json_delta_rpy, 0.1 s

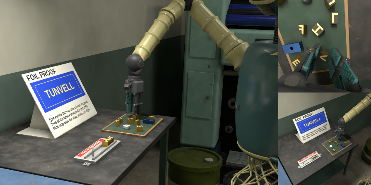R 657 -180 61, 0 1 -100, 70 -71 -1, 33. Base. Camera 632 1560 536, 0 -98 -22, -100 -1 2

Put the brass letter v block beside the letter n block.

{"arm": {"position": {"x": 0.1, "y": 0.9, "z": -4.3}}}
